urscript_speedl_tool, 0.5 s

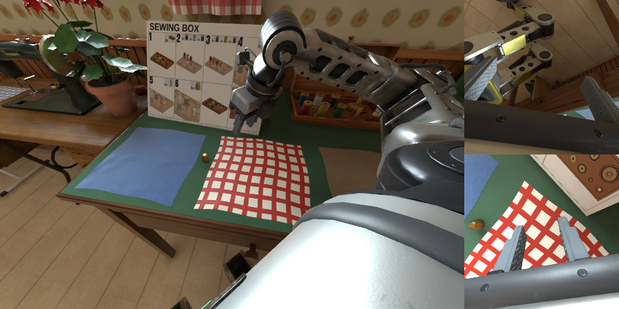R 31 248 348, -22 94 25, 75 0 66, 42. L -360 211 -149, 35 93 14, -37 0 93, 110. Base. Head -35 46. Camera 1104, 0 72 69, 100 0 0

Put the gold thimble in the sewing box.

speedl(in_tool([0.025, -0.174, 0.040, 0.00, 0.00, 0.00]), a=5) # right
rq_move(159) # right
speedl(in_tool([0.000, 0.000, 0.000, 0.00, 0.00, 0.00]), a=5) # left
rq_move(0) # left
set_base([0.000, 0.000, 0.000])
set_head([0.00, 0.00])
